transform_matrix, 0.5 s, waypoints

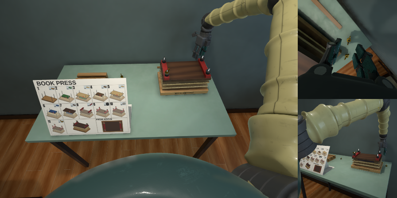R 879 -574 119, -1 0 -100, 28 -96 0, 44. Head -14 52. Camera 123 -20 721, 60 -15 -78, -25 -97 0
matrix: 0.961 0.277 -0.008 0.879 0.277 -0.961 0.000 -0.574 -0.008 -0.002 -1.000 0.119; gripper: 0.044
head: -0.251 0.902

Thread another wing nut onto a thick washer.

matrix: 0.948 0.318 -0.001 0.881 0.318 -0.948 -0.001 -0.580 -0.001 0.000 -1.000 0.052
